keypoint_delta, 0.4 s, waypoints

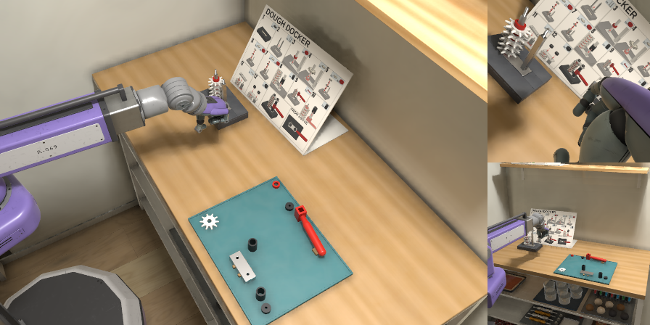R -91 1032 980, 1 100 0, 75 -1 66, 25, tips 16 18 106, 16 79 105, 7 36 86, -8 31 78, -18 32 70. Base. Camera 1172, 0 78 63, 100 0 0

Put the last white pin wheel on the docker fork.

R500538353506500497491501499t500500500i500500500m500500500r500500499l500500500
